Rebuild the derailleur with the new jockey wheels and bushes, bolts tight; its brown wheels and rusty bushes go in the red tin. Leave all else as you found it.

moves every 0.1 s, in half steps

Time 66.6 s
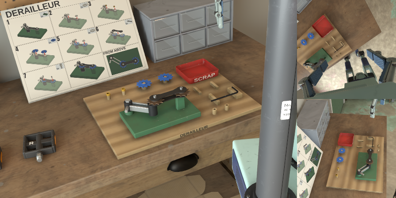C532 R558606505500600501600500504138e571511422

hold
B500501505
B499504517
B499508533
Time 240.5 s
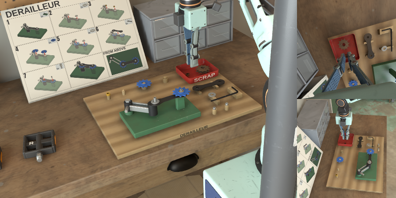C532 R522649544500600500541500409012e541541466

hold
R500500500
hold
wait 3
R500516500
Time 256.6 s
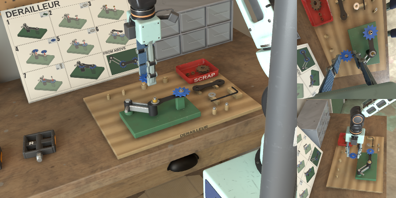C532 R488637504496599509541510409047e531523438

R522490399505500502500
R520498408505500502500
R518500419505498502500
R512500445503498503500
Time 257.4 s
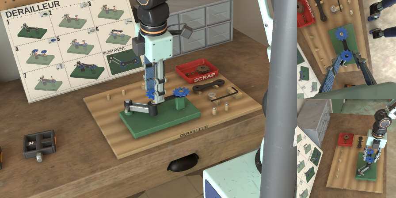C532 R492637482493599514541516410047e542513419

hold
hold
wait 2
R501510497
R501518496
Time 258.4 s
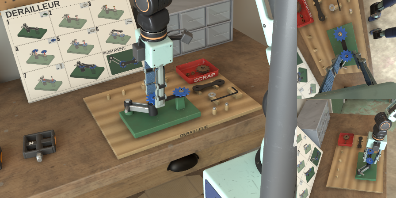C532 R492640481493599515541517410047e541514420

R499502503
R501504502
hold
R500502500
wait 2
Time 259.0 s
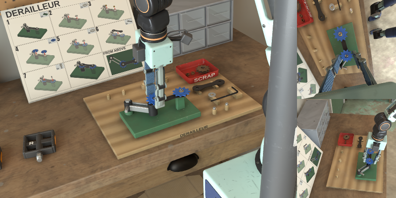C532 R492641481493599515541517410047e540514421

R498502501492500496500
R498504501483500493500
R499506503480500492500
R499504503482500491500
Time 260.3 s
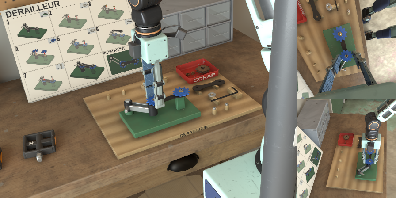C532 R492642482500600501541501409050e535517428

hold
hold
hold
hold
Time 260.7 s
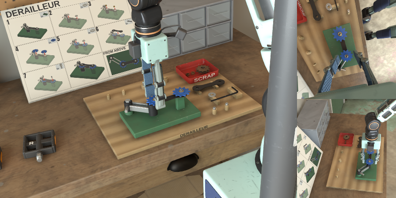C532 R492642482499600501541501409057e535517428

hold
hold
hold
R500488500
R503478501500498500500
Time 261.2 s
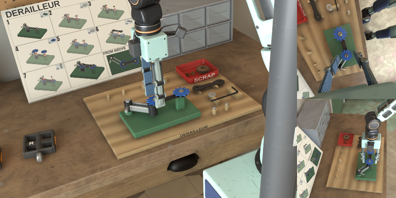C532 R492640482499600501542501409057e536517427

R511474507500488500500
R524478515500472500477
R549486529500446500500
R574496542500420500500
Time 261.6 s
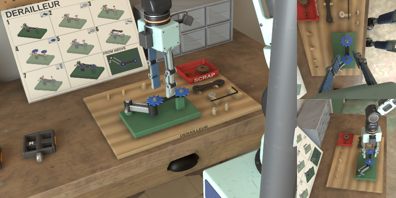C532 R500636487499600501567501426044e540516427

R586500550500408500500
R588500552499404498500
R577500545499412498500
R567504540500422500500
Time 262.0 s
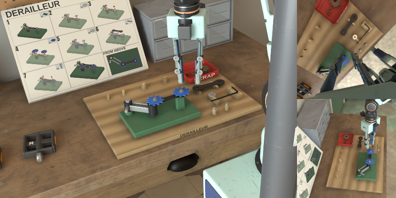C532 R518637497499600500599501486034e547516431

R554520532500438500500
R543538527502450499500e516512534
R543554527502450499500
R545556526502450499500
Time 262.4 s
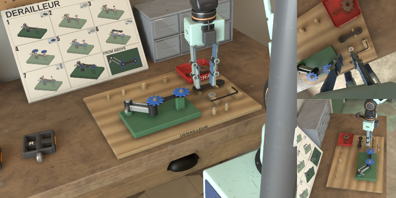C532 R529646503499600500597501526034e551518439

R535544520500462500500
R521528512500476500500
R508512506502490499500
hold
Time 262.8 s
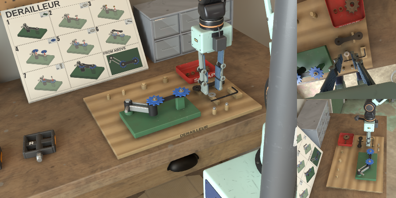C532 R533651506499600501591500541034e553521444

hold
hold
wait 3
R503510501
R503518501
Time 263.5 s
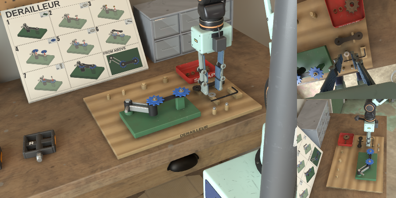C532 R533652506500600501591500541034e553521445

R500520500
R500516500
R500510500
hold
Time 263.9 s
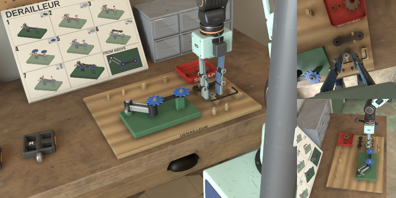C532 R533655506500600501591500541034e552522447

hold
R500500500500500500484
hold
hold
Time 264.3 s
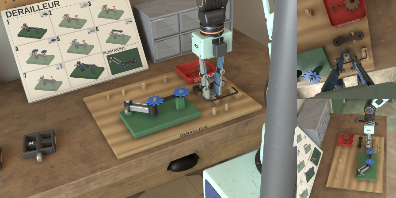C532 R533655506500600501591500541023e552523447

hold
hold
R500500500500498500494
hold
R500500500500500500500
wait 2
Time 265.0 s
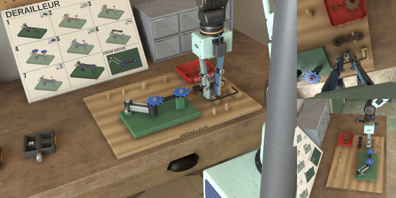C532 R533655506500600501591500541022e552523447

R500492500
R497482499500504500500
R491468493500518500500
R483456487500536500500
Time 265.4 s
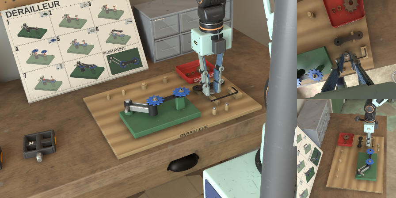C532 R533652505500600501593500536022e552521444

R469446477500564500500
R458446470497584499500
R458452470497582499500
R462458475500578500500
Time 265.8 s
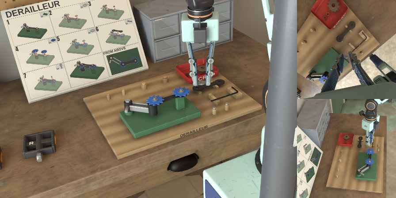C532 R524640500500600501598500482022e549517434

R463472475500576500500
R461488473498576501500
R458498472498582501500
R460502472500584500500
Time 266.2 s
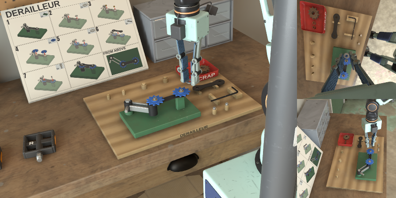C532 R516636494500600500571500429022e545515429

R469502477500566500500
R480502486501540502500
R492500494501520502500
R497500499
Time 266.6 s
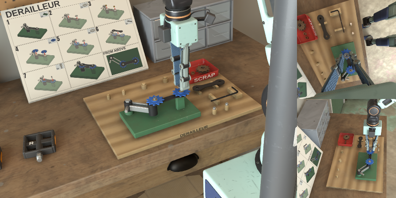C532 R511637490499600501541501409022e544515427

hold
hold
R500500500
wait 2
R500508500
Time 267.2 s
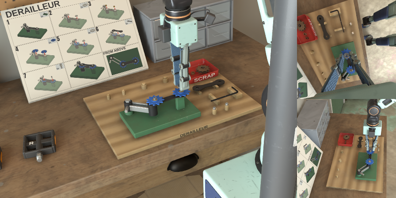C532 R511637490499600501541501409022e544515427

R497514499
R498512501
R500508500
R502506499
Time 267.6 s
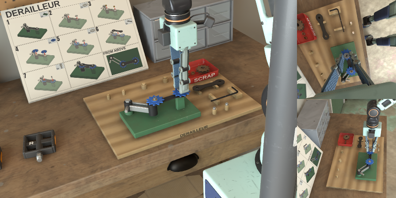C532 R510639490499600501541501409022e543515428

R500506500
hold
hold
hold
R500502500
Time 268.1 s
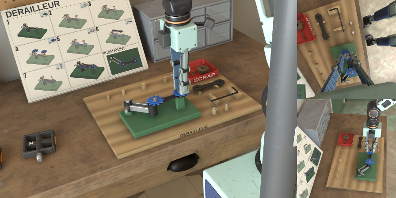C532 R510640490499600501541501409022e542516428

hold
R500502500
hold
hold
R500500500500500500510
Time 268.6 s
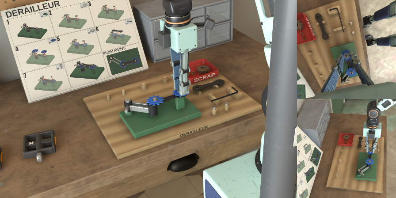C532 R510640490499600501541501409022e542516429

hold
hold
hold
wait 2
R500488500
